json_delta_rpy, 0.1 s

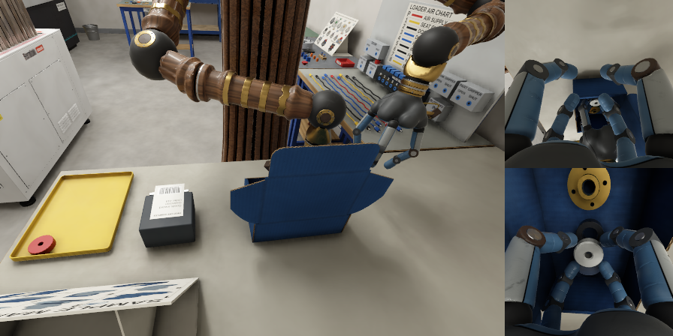R 642 34 41, 5 0 -100, -76 65 -4, 54, tips 0 -37 178, 37 0 179, 1 36 178, -35 0 178. L 581 238 156, 14 -17 -98, 65 76 -4, 55, tips 0 37 179, 37 0 179, 0 -37 179, -37 0 179. Base. Camera 1075 -183 549, -76 12 -64, 11 99 6

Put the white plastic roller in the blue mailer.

{"right": {"position": {"x": -0.5, "y": -1.6, "z": 14.5}}}
